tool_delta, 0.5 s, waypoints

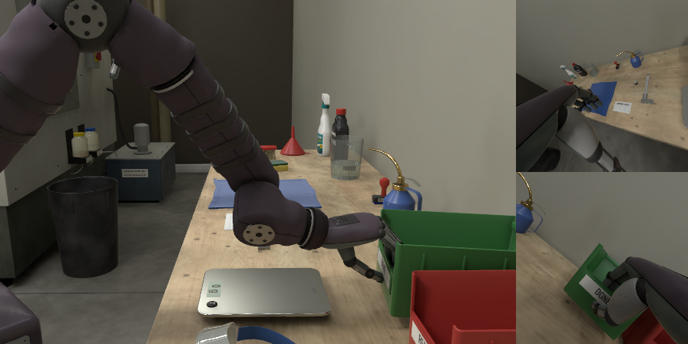R 209 345 715, 56 82 12, 81 -57 16, 0, tips 16 35 139, 19 51 140, 4 46 141, -13 44 136, -28 51 120. L -232 24 961, 0 100 0, -69 0 -72, 114, tips 15 24 137, 21 -109 141, 4 -109 141, -13 -110 136, -28 -111 118. Camera 411, 0 23 97, 100 0 0

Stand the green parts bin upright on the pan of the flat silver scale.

R508497463499500500500t502528488i500483492m501492495r501496498l500500500 L500500500500500500500
